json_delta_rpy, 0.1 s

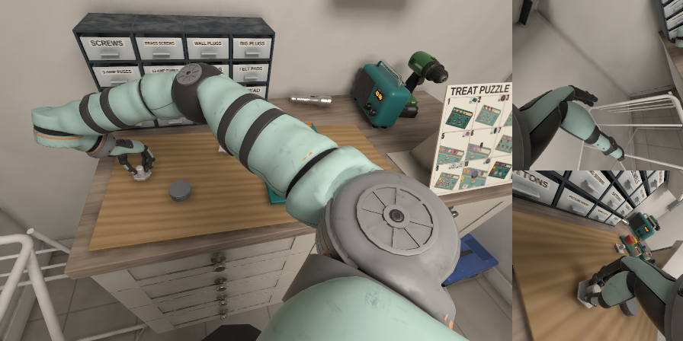R 573 -229 37, 0 0 -100, -23 -97 0, 13, tips 13 26 105, 20 50 106, 5 52 106. L 480 203 369, 0 0 -100, -100 0 0, 81, tips 13 10 103, 18 -89 104, 3 -90 105. Base. Head -52 42. Camera 96 -65 491, 39 -58 -71, -78 -62 8

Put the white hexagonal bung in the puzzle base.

{"right": {"position": {"x": -3.6, "y": -2.9, "z": 2.1}, "rotation": {"roll": 0.3, "pitch": -0.3, "yaw": -1.0}, "grip": 0.00, "thumb": {"thumb_x": 1.0, "thumb_y": 6.6, "thumb_z": -1.8}, "index": {"index_x": -0.4, "index_y": -2.7, "index_z": -0.8}, "middle": {"middle_x": 0.0, "middle_y": -2.7, "middle_z": -1.6}}}
